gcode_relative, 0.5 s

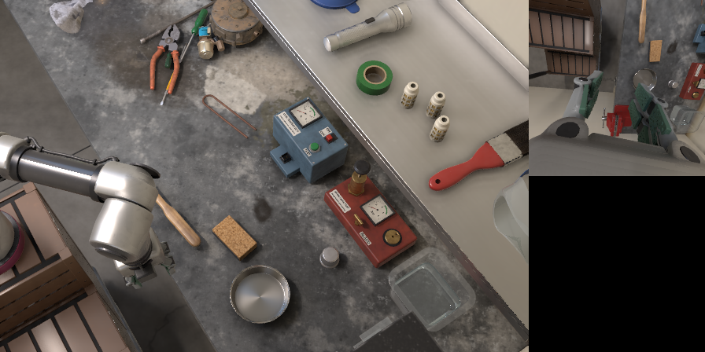R -179 -389 420, 7 -8 -99, -17 -98 7, 56. Camera -640 -344 1607, 38 -25 -89, -54 -84 1

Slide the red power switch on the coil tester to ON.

G91 G1 X23.7 Y-75.5 Z-33.9 A-4.5 B-5.3 C-10.3 S27.7
